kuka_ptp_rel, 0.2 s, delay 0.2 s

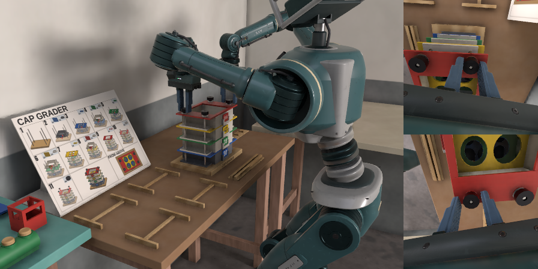R joints 133 43 -126 118 -65 73 144, 386 -179 217, 0 0 -100, 99 14 0, 34. L joints 110 13 -102 84 -70 84 -31, 467 5 216, 0 0 -100, 98 -18 0, 25. Torso joints 333. Base. Camera -259 1159 584, 47 -82 -32, -87 -49 0

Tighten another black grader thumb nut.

R: PTP_REL {A1 -2.71, A2 1.09, A3 3.28, A4 -0.13, A5 -1.40, A6 2.15, A7 -23.16}
L: PTP_REL {A1 -1.77, A2 0.24, A3 2.31, A4 -0.25, A5 -1.89, A6 1.77, A7 -23.66}
L: GRIP(14.9)
